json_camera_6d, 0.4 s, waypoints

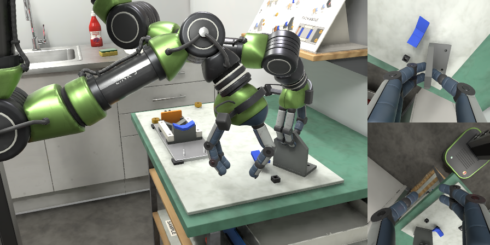R 99 79 664, 3 93 37, -92 -12 38, 38, tips 0 -28 146, 12 27 147, -12 27 147. L 266 41 914, 3 93 37, 73 -28 63, 4, tips 0 10 144, 12 -11 146, -12 -11 147. Base. Camera 487, -3 -93 -37
{"right": {"position": [0.099, 0.079, 0.664], "rotation": [-0.400, 0.351, -0.847, -0.916, -0.124, 0.381], "gripper": 0.038, "thumb": [0.000, -0.028, 0.146], "index": [0.012, 0.027, 0.147], "middle": [-0.012, 0.027, 0.147]}, "left": {"position": [0.266, 0.041, 0.914], "rotation": [-0.686, -0.250, 0.684, 0.727, -0.276, 0.628], "gripper": 0.004, "thumb": [0.000, 0.010, 0.144], "index": [0.012, -0.011, 0.146], "middle": [-0.012, -0.011, 0.147]}, "base": [0.000, 0.000, 0.000]}

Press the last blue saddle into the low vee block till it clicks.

{"right": {"position": [0.099, 0.079, 0.662], "rotation": [-0.400, 0.351, -0.847, -0.916, -0.124, 0.381], "gripper": 0.038, "thumb": [0.000, -0.028, 0.145], "index": [0.012, 0.027, 0.147], "middle": [-0.012, 0.027, 0.147]}, "left": {"position": [0.260, -0.001, 0.907], "rotation": [-0.759, -0.222, 0.613, 0.651, -0.300, 0.697], "gripper": 0.000, "thumb": [0.000, -0.008, 0.135], "index": [0.012, 0.005, 0.139], "middle": [-0.012, 0.005, 0.139]}, "base": [0.000, 0.000, 0.000]}
